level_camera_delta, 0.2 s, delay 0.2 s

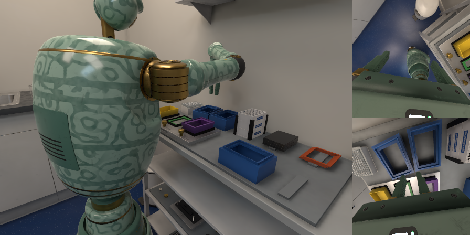R 208 208 1019, 1 100 0, 61 -1 -79, 28. L -348 180 1097, 0 100 1, 96 0 -27, 110. Base. Camera 400, 0 33 94, 100 -1 0

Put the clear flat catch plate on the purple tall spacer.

R498501503500500500500 L499501503500500500500 B526568500
